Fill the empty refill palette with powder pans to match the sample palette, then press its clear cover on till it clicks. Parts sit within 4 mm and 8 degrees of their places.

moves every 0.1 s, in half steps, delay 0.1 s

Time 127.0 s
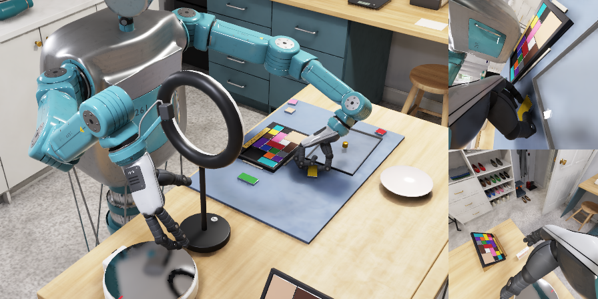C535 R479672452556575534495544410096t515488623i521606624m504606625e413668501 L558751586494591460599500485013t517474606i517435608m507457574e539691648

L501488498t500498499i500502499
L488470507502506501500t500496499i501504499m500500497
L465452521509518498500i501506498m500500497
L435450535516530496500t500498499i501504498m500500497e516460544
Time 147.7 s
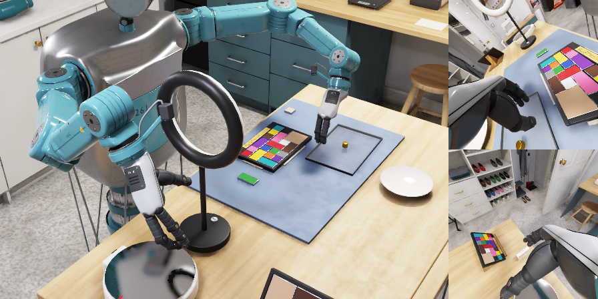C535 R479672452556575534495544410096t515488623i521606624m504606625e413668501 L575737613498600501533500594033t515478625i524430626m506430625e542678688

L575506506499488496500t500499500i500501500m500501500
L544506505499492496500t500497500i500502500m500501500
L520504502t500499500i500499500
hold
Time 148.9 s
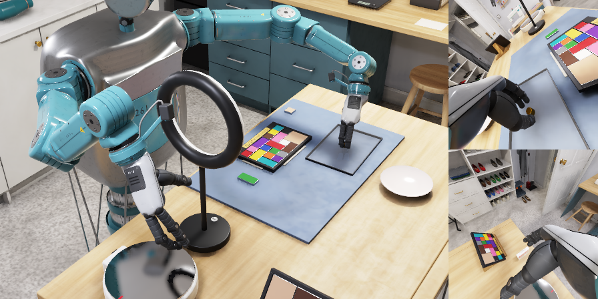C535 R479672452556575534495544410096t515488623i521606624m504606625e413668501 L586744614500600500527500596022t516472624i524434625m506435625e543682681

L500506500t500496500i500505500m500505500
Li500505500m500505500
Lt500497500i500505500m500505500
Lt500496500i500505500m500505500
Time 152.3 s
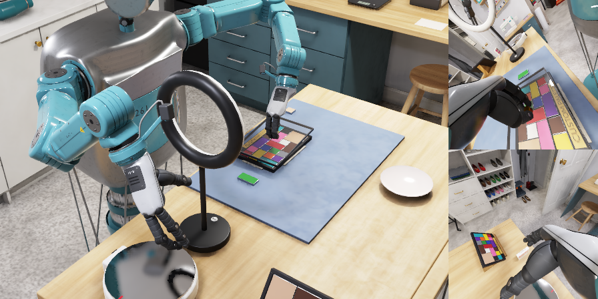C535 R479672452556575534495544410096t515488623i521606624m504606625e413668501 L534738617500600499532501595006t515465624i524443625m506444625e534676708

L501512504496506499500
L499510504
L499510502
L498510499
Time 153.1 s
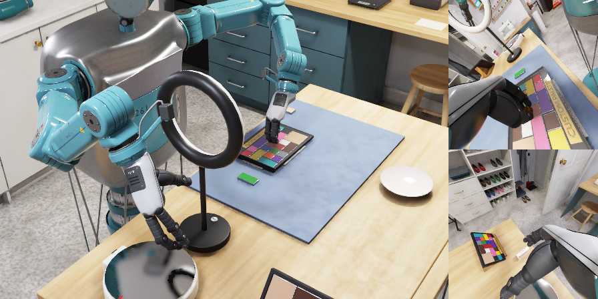C535 R479672452556575534495544410096t515488623i521606624m504606625e413668501 L533743618500600497535502594006t515465624i524443625m506444625e534677709

L499514502
L501518502
L501524502
L501526502
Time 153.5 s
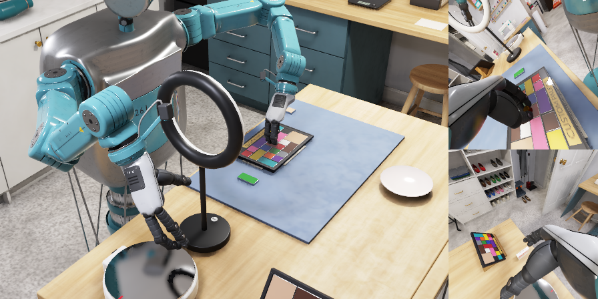C535 R479671452556575534495544410096t515488623i521606624m504606625e413668501 L533744618501600497535503594006t515465624i524444625m506445625e534678709

L501526502
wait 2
L501516504t501484495i498507498m500507497
L501508504i498508498m500508497
L501502504t502483495
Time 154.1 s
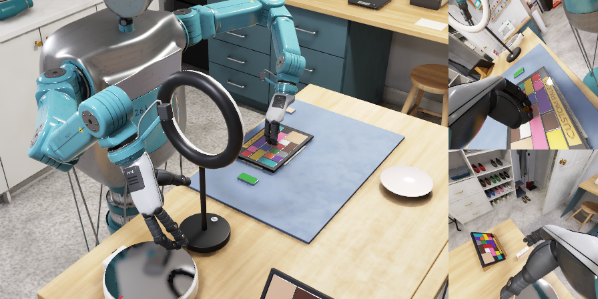C535 R479672452556575534495544410096t515488623i521606624m504606625e413669501 L533744618501600497535502594006t515465623i524444625m506445625e534678709

L499498502i498509497
L500496500
L498494499
hold
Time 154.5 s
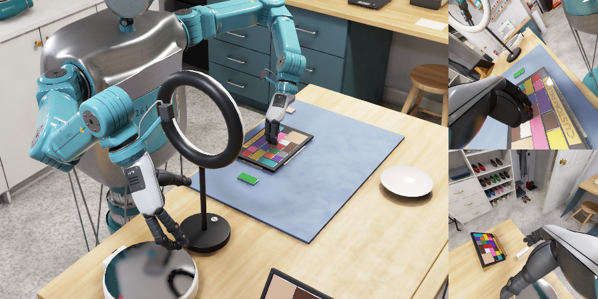C535 R479672452556575534495544410096t515488623i521606624m504606625e413668501 L533743618500600497535502594006t515465624i524443626m506444626e534678709

L500494500
L500494500
hold
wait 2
L501496498t501488496i499507497m500507496
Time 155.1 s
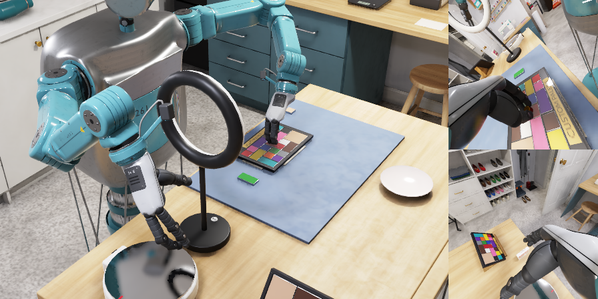C535 R479671452556575534495544410096t515488623i521606624m504606625e413668501 L533743618500600497535502594006t516465624i524443626m506444626e534678709

Lt500496499i499502499m500502499
Lt500501500i500499500m500499500
L500490500t500501500i500499500m500498500
L500482500m500500499
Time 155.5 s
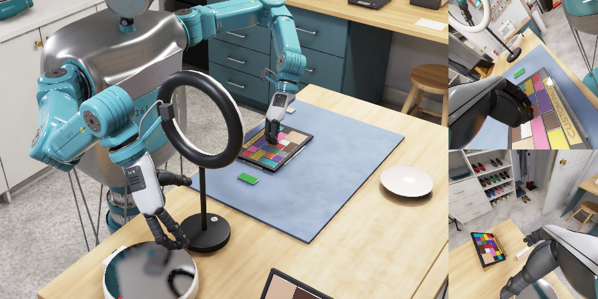C535 R479672452556575534495544410096t515488623i521606624m504606625e413668501 L533742618500600497535502594010t515467624i524441626m506443626e534677709

L498464499m500499500
L499446502t500503500i500496500m500496500
L509430519t500508500i500491500m500490500
L519424541t500514500i500486500m500486500
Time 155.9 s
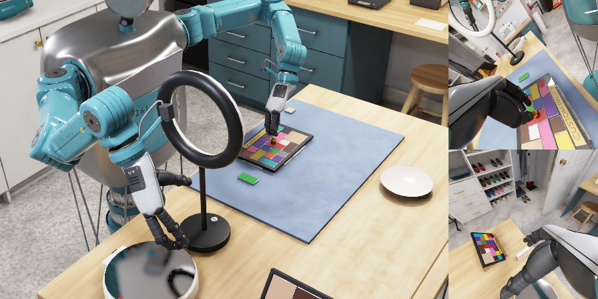C535 R479672452556575534495544410096t515488623i521606624m504606625e413668501 L534731619500600497535502594015t515469624i524438625m506439625e532675711

L528428554t500517500i500484500m500483500
L534436560t500519500i500482500m500482500
L535442565t500513500
L533444566t500507500
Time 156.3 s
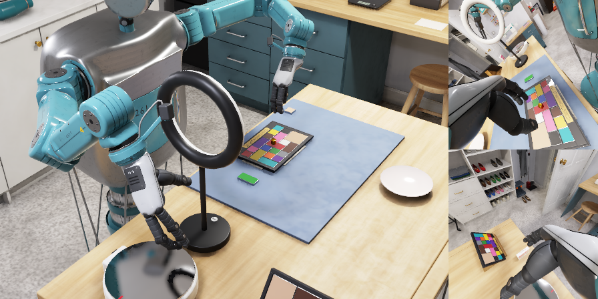C535 R479672452556575534495544410096t515488623i521606624m504606625e413668501 L540717631500600497535503594055t515489624i524418626m506418625e526675720

L531450565
L531458557
L521476535
hold
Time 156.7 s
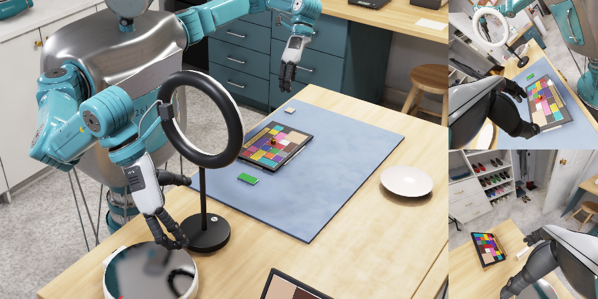C535 R479672452556575534495544410096t515488623i521606624m504606625e413668501 L546709642500600497535503594060t515491624i524416625m506416625e522676724

hold
hold
hold
hold
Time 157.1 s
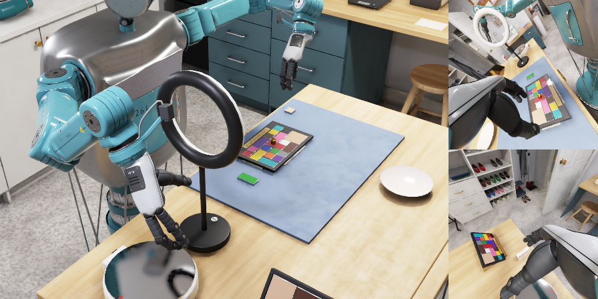C535 R479672452556575534495544410096t515488623i521606624m504606625e413668501 L546708643500600497535502594060t515491624i524416625m506416625e522676724

hold
hold
hold
hold
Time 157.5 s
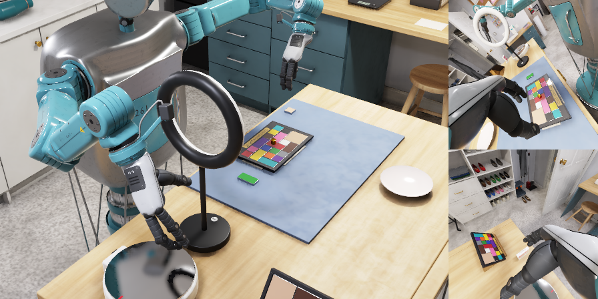C535 R479672452556575534495544410096t515488623i521606624m504606625e413668501 L546709643500600497535502594060t515491624i524416625m506416625e522676724

hold
hold
hold
hold
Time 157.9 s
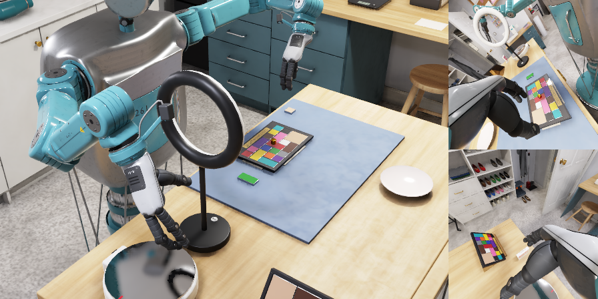C535 R479672452556575534495544410096t515488623i521606624m504606625e413668501 L546709643500600497535502594060t515491624i524416625m506416625e522676724

done
